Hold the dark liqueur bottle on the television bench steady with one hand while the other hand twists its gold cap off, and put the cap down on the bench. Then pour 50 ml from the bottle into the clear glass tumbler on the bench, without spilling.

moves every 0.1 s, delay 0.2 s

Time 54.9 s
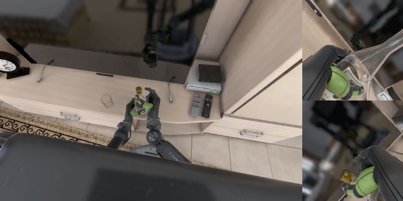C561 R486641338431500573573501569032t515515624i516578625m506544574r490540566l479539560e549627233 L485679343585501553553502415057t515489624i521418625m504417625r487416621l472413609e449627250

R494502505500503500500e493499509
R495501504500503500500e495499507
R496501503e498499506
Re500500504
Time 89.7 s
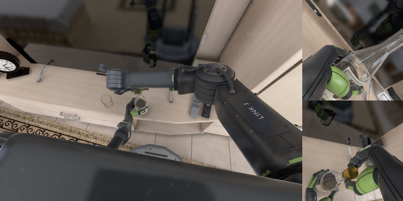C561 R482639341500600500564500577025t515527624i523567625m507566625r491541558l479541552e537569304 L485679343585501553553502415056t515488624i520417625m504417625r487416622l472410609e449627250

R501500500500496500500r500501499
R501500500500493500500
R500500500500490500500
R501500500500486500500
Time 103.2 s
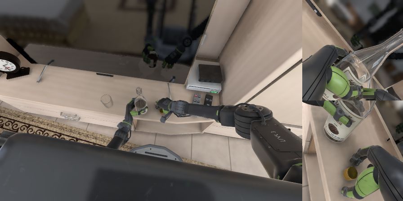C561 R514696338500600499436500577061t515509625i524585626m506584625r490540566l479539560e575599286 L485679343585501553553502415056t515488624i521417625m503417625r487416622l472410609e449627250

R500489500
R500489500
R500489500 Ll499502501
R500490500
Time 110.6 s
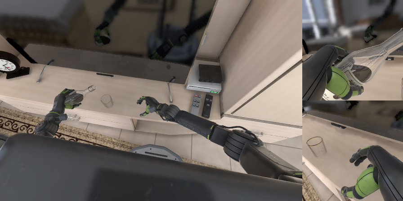C561 R481679334432573493482494598061t515509625i524585626m506585625r490540566l479539560e569614270 L391670346533571562537550422056t515489624i521418625m503417625r487416622l472410609e411618236

R487505500498505507500 L495512500499499507500e503503506
R487504500497505507500 L497511500499499507500e503503505
R489504500497505507500 L498510500499499506500
R490505500498504507500 L499509500499499506500
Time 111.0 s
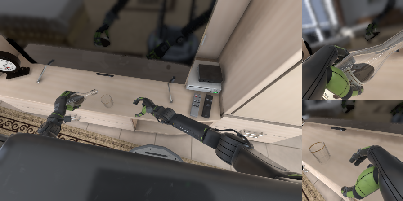C561 R475680334425565495490496599061t515509625i524585626m506585625r490540566l479539560e563616268 L389675346525575561533553422056t515489624i522418625m504417625r487416622l472410609e414620239

R491505501498504506500 L499507500499500505500
R493504502499504505500 L500507500499500504500
R494504500499503504500 L500506499499500504500
R495504501499502503500 L500505499499499503500
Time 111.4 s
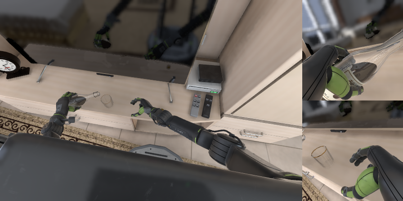C561 R471681335419558498496499600061t515509625i524585626m506585625r490540566l479539560e558617268 L388679346520577560529554421056t515489624i522418625m504417625r487416622l472410609e416621242

R495503501499502503500 L499503500500499503500
R497502501 L500503500
R498503500499501501500 L500501500500500502500
L500501500
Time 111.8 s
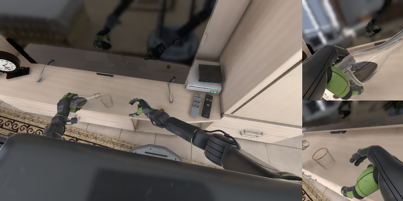C561 R469682335417555499499500600061t515509625i524585626m506585625r490540566l479539560e555617268 L388681346516578560528555421056t515489624i522418625m504417625r487416622l472410609e418622243

R500502500500500501500
hold
hold
hold
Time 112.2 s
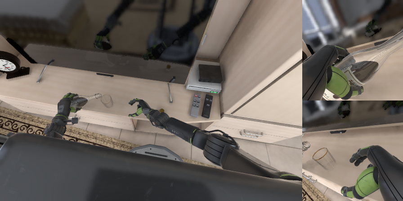C561 R468682335416554500500500600061t515509625i524585626m506585625r490540566l479539560e555617268 L388682346515578560528555421056t515489624i522418625m504417625r487416622l472410609e419622243

hold
hold
hold
hold
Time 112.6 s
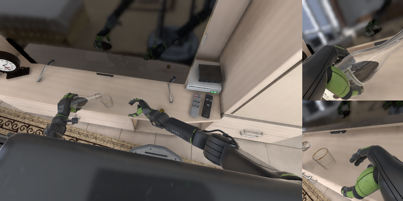C561 R468682335416554500500500600061t515509625i524585626m506585625r490540566l479539560e555617268 L388682346515578560528555421056t515489624i522418625m504417625r487416622l472410609e419622243

L501499500
L502499501
L502499501499500501500t504446480i498530494m501516496r500508499
hold
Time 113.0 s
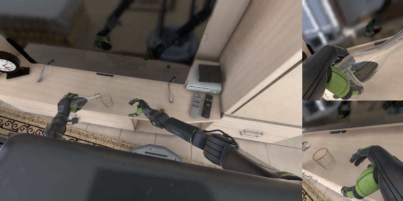C561 R468682335416554500500500600061t515509625i524585626m506585625r490540566l479539560e555617268 L388682346515578560528555421056t515489624i522418625m504417625r487416622l472410609e419622243

L500498500500500502500
L500498500500500503500
L501498499500500503500
L502499499499500503500
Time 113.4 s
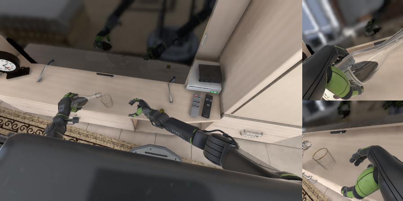C561 R468682335416554500500500600061t515509625i524585626m506585625r490540566l479539560e555617268 L388681347514579560526555421056t515489624i521417625m504417625r487416622l472410609e419622243

L501499500499500503500
L501498501500500504500
L501497500500500504500
L502497500499500504500
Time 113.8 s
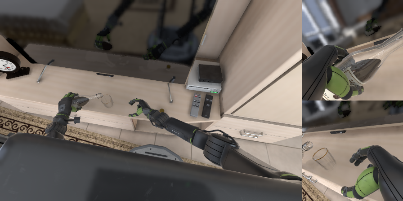C561 R468682335416554500500500600061t515509625i524585626m506585625r490540566l479539560e555617268 L389681347510580559524556421056t515489624i521417625m504417625r487416622l472410609e420623242

L502498499499500504500
L501498500500501503500
L501499499500500503500
L501498500499500504500
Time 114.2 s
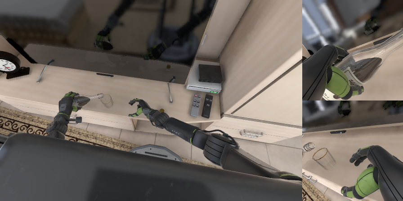C561 R468682335416554500500500600061t515509625i524585626m506585625r490540566l479539560e555617268 L389681346506581559521556420056t515489624i521417625m504417625r487416622l472410609e420623241

L502498500499500504500t506443477i499534492m500520496
L501498500500500503500
L501498499500500502500
L501497500500500502500
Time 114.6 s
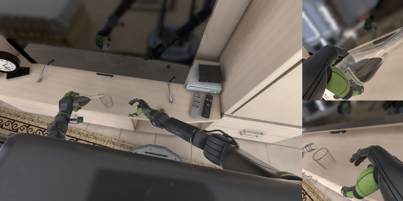C561 R468682335416554500500500600061t515509625i524585626m506585625r490540566l479539560e555617268 L389680347502581558518557420056t517489624i520417625m503418626r487417622l472411609e421623240

L501497500499500502500
L501498499499500502500
L500498499
hold
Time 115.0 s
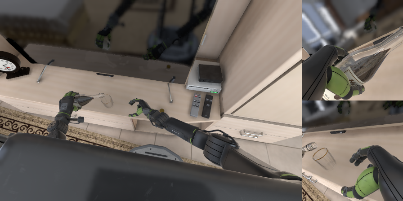C561 R468682335416554500500500600061t515509625i524585626m506585625r490540566l479539560e555617268 L390679347500582557517557419056t517489624i520417625m503418626r487417622l472411609e421623239

hold
L500499500
hold
hold
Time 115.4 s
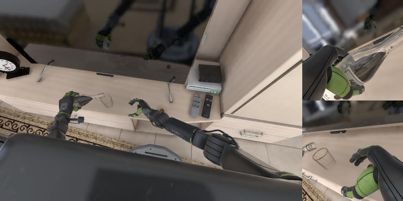C561 R468682335416554500500500600061t515509625i524585626m506585625r490540566l479539560e555617268 L390679347500582557517557419056t517489624i520417625m503418626r487417622l472411609e421623239

hold
hold
hold
hold
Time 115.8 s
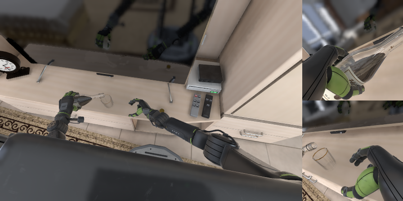C561 R468682335416554500500500600061t515509625i524585626m506585625r490540566l479539560e555617268 L390679347500582557517557419056t517489624i520417625m503418626r487417622l472411609e421623239

hold
hold
hold
L500499499
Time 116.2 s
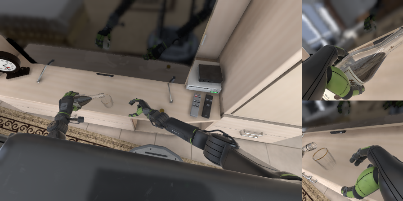C561 R468682335416554500500500600061t515509625i524585626m506585625r490540566l479539560e555617268 L390679347500582557517557419056t517489624i520417625m503418626r487417622l472411609e421623239

L500499499500500501500
L500499499
L500499499500500501500
L500498499500500501500
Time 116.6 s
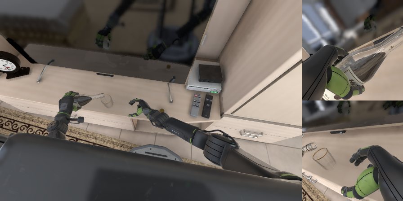C561 R468682335416554500500500600061t515509625i524585626m506585625r490540566l479539560e555617268 L389679346500582557516557419056t517489624i520417625m503418626r487417622l472411609e421623239

L500498499500500502500
L500498498
L500498498
L500498498499500501500
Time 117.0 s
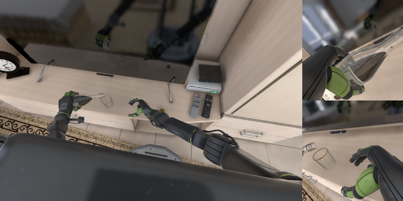C561 R468682335416554500500500600061t515509625i524585626m506585625r490540566l479539560e555617268 L389678346498582558515557419056t517489624i520417625m503418626r487417622l472411609e421623238

L500498499499500502500
L500498499500500502500
hold
L500499499
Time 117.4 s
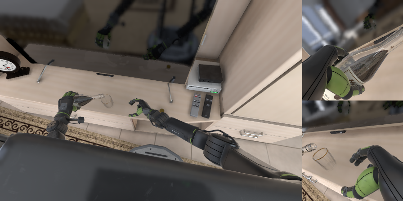C561 R468682335416554500500500600061t515509625i524585626m506585625r490540566l479539560e555617268 L389678346497582557514557419056t517489624i520417625m503418626r487417622l472411609e421622237

hold
hold
L501499499500500501500
hold
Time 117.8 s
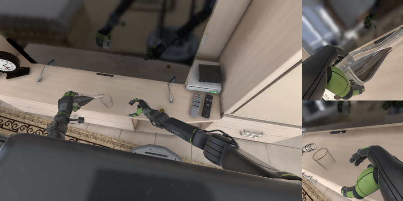C561 R468682335416554500500500600061t515509625i524585626m506585625r490540566l479539560e555617268 L389678346496582557514557419056t517489624i520417625m503418626r487417622l472411609e421622237

hold
L500499500
hold
hold
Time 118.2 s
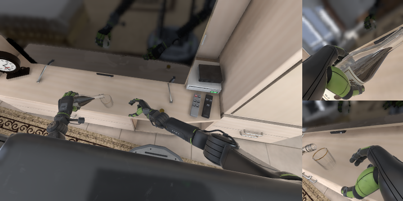C561 R468682335416554500500500600061t515509625i524585626m506585625r490540566l479539560e555617268 L389677345496582557514557419056t517489624i520417625m503418626r487417622l472411609e421623237

L500498500
L500498499499500501500
L500499499
L500499500500500501500
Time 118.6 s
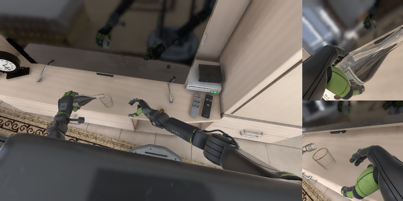C561 R468682335416554500500500600061t515509625i524585626m506585625r490540566l479539560e555617268 L389677345495582557513557419056t517489624i520417625m503418626r487417622l472411609e421622236

L500499500
hold
hold
hold
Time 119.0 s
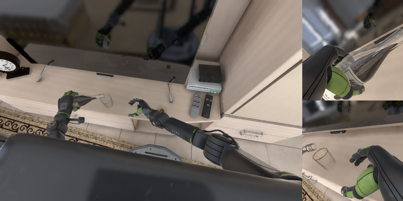C561 R468682335416554500500500600061t515509625i524585626m506585625r490540566l479539560e555617268 L389677345495582557513557419056t517489624i520417625m503418626r487417622l472411609e421622236

hold
L500498500
L500498500500500501500
hold
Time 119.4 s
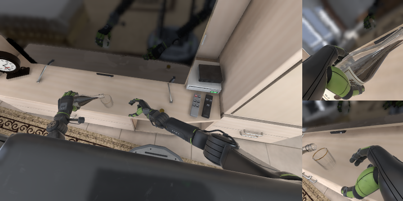C561 R468682335416554500500500600061t515509625i524585626m506585625r490540566l479539560e555617268 L389677346495582557513557419056t517489624i520417625m503418626r487417622l472411609e421622236

hold
hold
hold
L501499499
